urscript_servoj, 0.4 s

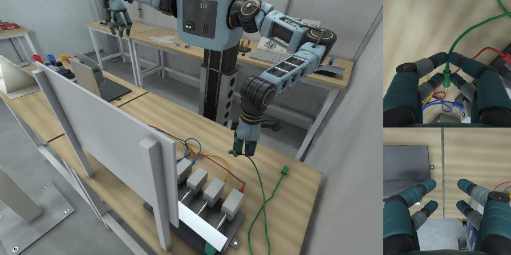R joints 113 56 -90 116 110 -102 -32, 397 -198 1149, 0 0 -100, -8 100 0, 29, tips 19 -23 131, 19 22 131, -19 23 131, -19 -23 131. L joints 41 78 -51 93 -99 81 46, 435 466 908, 0 0 -100, 83 56 0, 0, tips 19 8 129, 19 -6 129, -19 -12 131, -19 12 131. Torso joints 739. Base. Camera 872 618 1360, -59 -50 -64, -66 75 2
servoj([1.9797, 0.9795, -1.5644, 2.0234, 1.9284, -1.7749, -0.5663]) # right
rq_move(189) # right
set_thumb([0.019, -0.023, 0.131]) # right
set_index([0.019, 0.022, 0.131]) # right
set_middle([-0.019, 0.023, 0.131]) # right
set_ring([-0.019, -0.023, 0.131]) # right
servoj([0.7220, 1.3681, -0.8985, 1.6186, -1.7317, 1.4152, 0.8027]) # left
rq_move(255) # left
set_thumb([0.019, 0.008, 0.129]) # left
set_index([0.019, -0.006, 0.129]) # left
set_middle([-0.019, -0.012, 0.131]) # left
set_ring([-0.019, 0.012, 0.131]) # left
set_torso([0.739])
set_base([0.000, 0.000, 0.0000])

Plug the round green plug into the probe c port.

rq_move(188) # right
set_index([0.019, 0.023, 0.131]) # right
set_middle([-0.019, 0.022, 0.131]) # right
servoj([0.7504, 1.2811, -0.8877, 1.6003, -1.7826, 1.4664, 1.1825]) # left
set_thumb([0.019, 0.006, 0.129]) # left
set_index([0.019, -0.003, 0.128]) # left
set_middle([-0.019, -0.003, 0.128]) # left
set_ring([-0.019, 0.003, 0.128]) # left
set_base([0.000, 0.000, 0.0001])
